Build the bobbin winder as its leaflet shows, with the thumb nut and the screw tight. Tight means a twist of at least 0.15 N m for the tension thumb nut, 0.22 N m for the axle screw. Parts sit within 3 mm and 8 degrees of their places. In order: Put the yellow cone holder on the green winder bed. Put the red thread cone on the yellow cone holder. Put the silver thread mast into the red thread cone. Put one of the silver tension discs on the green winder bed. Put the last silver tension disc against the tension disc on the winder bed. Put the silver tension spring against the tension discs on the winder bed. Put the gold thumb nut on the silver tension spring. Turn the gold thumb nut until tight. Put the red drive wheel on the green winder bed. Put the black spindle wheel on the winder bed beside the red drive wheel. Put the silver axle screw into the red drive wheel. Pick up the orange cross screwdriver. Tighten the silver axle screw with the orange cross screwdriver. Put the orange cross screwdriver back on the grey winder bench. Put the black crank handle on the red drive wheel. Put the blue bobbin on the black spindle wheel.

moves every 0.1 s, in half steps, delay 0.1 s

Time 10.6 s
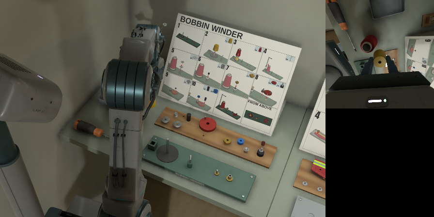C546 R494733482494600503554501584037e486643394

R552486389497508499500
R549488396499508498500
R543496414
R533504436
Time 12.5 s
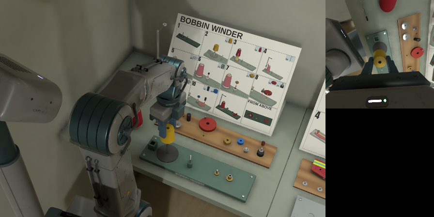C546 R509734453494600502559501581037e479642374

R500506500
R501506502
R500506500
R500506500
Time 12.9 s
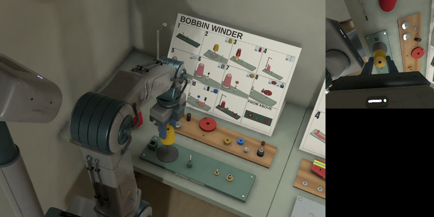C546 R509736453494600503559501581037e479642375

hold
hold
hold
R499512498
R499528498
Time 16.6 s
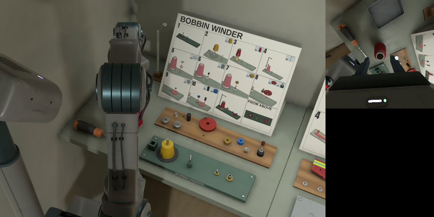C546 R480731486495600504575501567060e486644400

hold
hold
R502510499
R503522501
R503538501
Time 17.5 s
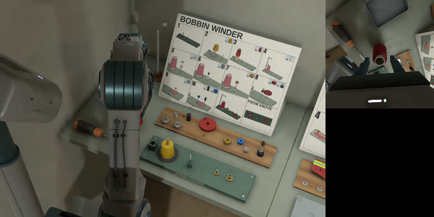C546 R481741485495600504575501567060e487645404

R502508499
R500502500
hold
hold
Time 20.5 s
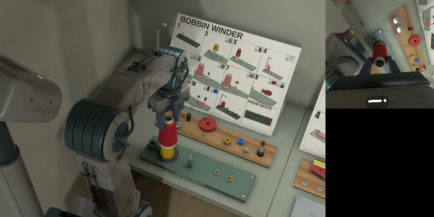C546 R510725452496600504577501563045e478643371

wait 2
R500512500
R500524500
R500534500
R500536500
R499538498
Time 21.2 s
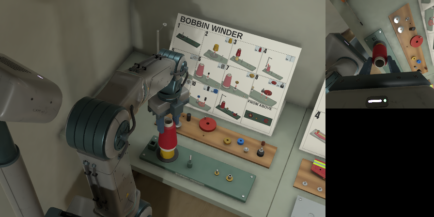C546 R510730452495600504577501563045e478642373

R500536500
R500528500
R500520500
R500512500
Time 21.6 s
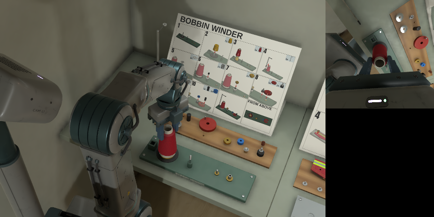C546 R510737452495600504577501563045e480642375

R500506500
hold
hold
R500502500500500500514
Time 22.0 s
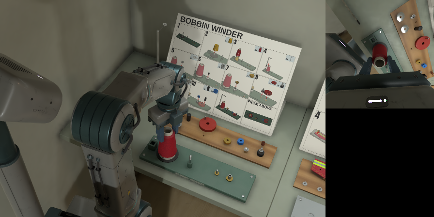C546 R510738452495600504577501563045e480642375

R500502500500500500511
hold
hold
R500490500
R501476502
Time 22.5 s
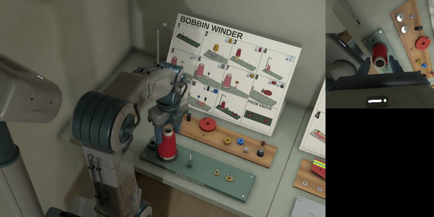C546 R510739452495600504577501563056e480642375

R501456504
R498440508500502500500
R495434528501510502500
R490438556506520505500
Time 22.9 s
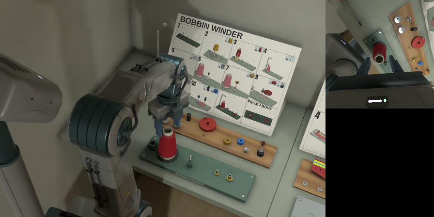C546 R510729454496600505578501562056e479642373

R484448586511534509500
R479458607517548510500
R476470624521558510500
R476480631525560507500
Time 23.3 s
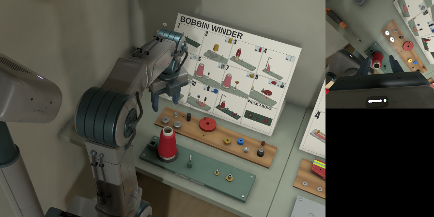C546 R506718471492599515592501539056e483642383

R476486631525560505500
R478488630526562502500
R479490631527562501500
R477492632528560498500
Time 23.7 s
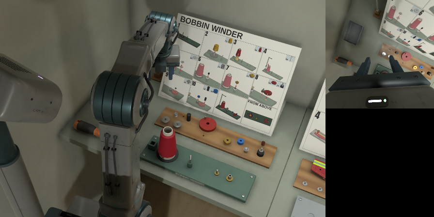C546 R502715497500594533600501497056e487643396

R480494630525560495500
R485496629523558491500
R488502620519546492500
R486508607513526494500
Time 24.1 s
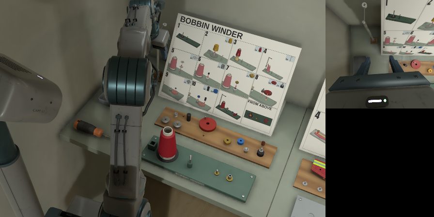C546 R499714522520588544590501457056e488648415

R489512583508512497500
R495516559
R501514536
R502510518
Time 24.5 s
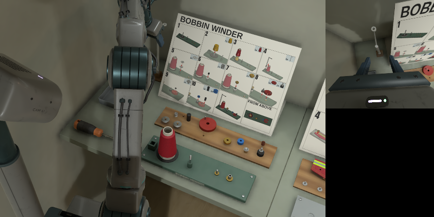C546 R497716537525586545586502449056e487653426

R502504506
hold
hold
hold
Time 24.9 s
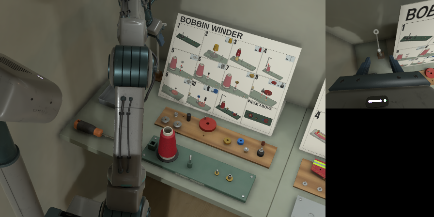C546 R497717539525585546586502449056e487654428

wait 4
R506512505500500500466
R511526512
R515540519
R515544521
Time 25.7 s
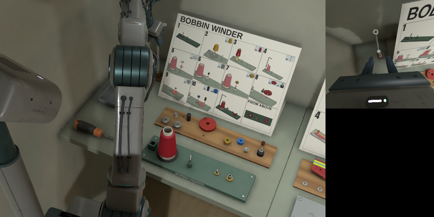C546 R498721541525585546586502450022e488656431

R512542521
R510534518
R507520510
R504508502
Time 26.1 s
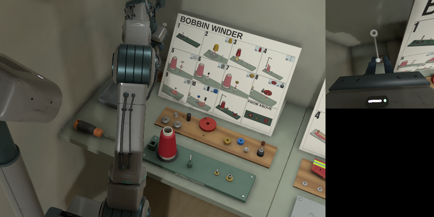C546 R500729545525585546586502449022e489659435

R500502500
hold
hold
hold
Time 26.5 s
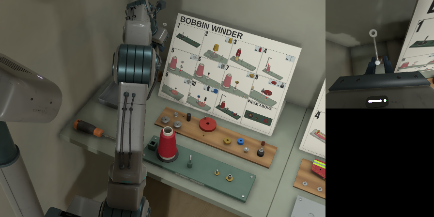C546 R501729545525585546586502449022e489659435

R502500499500500500478
hold
hold
R500500500
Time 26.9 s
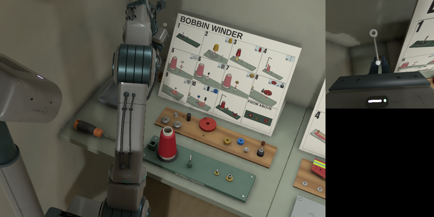C546 R501729545525585546586502449008e489659435

R500498500
R500486500
R500470500
R500454500
R499446498
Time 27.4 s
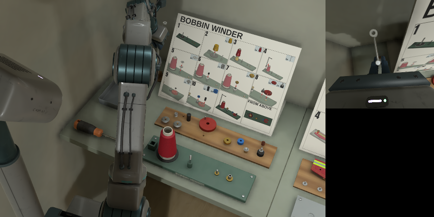C546 R501726545525585546586502450008e489658434

R496450483500502500500
R492460464500510500500
R485474428500530500500
R480482397499550498500e473462433
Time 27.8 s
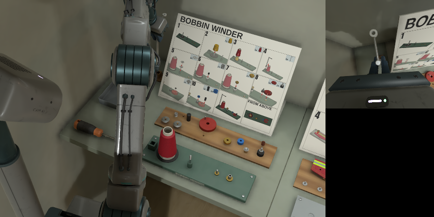C546 R500716540527585545584502445008e486654428

R479488378499566498500
R483492376500576500500
R486498371500580500500
R490500366499580498500
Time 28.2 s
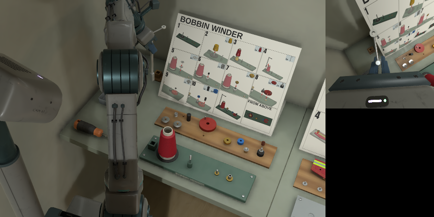C546 R496714518542585531556502417008e482649417

R497500366498578501500
R503500370498578501500
R505500370498580501500
R510502369497580499500
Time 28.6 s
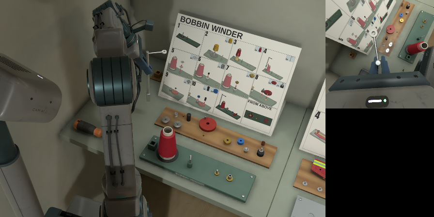C546 R494714486552585501497503400008e480644403

R518504371497572499500
R524508376498560501500
R522516398500538500500
R514522422
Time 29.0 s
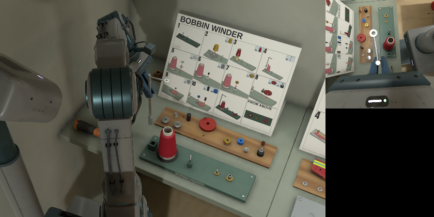C546 R497715461547585477453502412008e483642390

R509524453
R505520475498502501500
R499514491
hold
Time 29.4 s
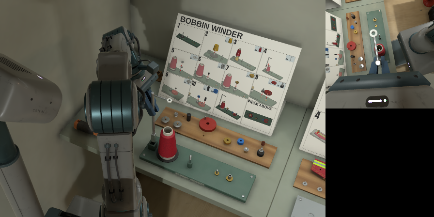C546 R499720452546585475449502414008e483642385

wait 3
R500500500
R498502501
R497504502
R498506501
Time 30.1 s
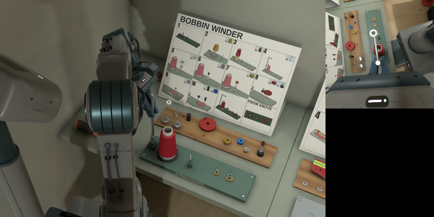C546 R498720452546585475449502414008e483642385

R500506500
R499506498
R500506500
R500506500
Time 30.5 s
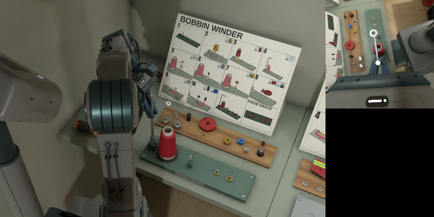C546 R498722452546585475449502414008e483642386

R500508500
R500508500
R500508500
R498508501
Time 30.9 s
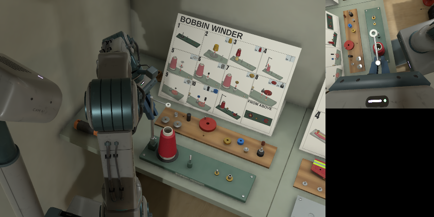C546 R498723452546585475449502414008e483642386

R498510501
R500510500
R500510500
R499510498
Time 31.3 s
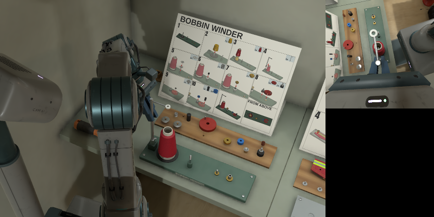C546 R498725452546585475449502414008e483642387

R499510498
R499508498
R500506500
hold
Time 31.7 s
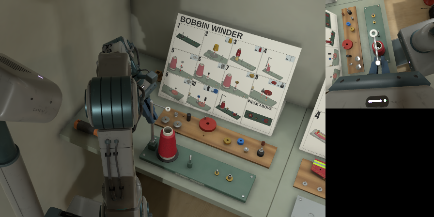C546 R498727452546585475449502414008e483642388

hold
R500500500
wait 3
R500500500500500500532
hold
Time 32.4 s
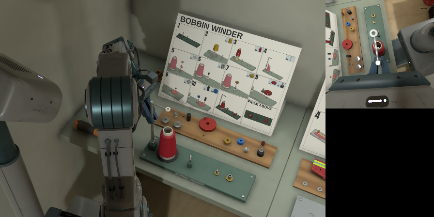C546 R498727452546585475449502414016e483642388

hold
hold
R498496501
R493484505
